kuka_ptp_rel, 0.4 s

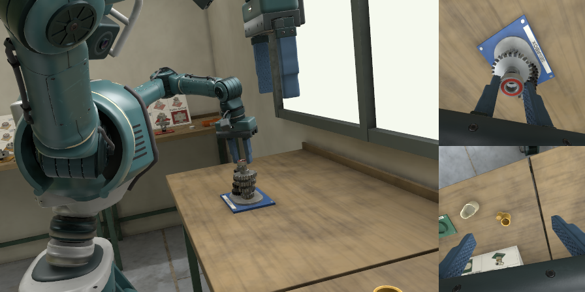R joints -13 125 42 103 -50 104 -145, 354 -325 376, 0 0 -100, 0 100 0, 110. L joints 111 60 -110 122 91 -86 111, 396 260 138, 9 11 -99, -76 65 0, 34. Torso joints 406. Base. Camera 195 -880 420, 12 97 -20, 98 -15 -14

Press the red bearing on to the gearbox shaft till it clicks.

L: PTP_REL {A1 -2.06, A2 -0.03, A3 -0.90, A4 0.23, A5 -2.32, A6 1.73, A7 0.64}
L: GRIP(0.4)
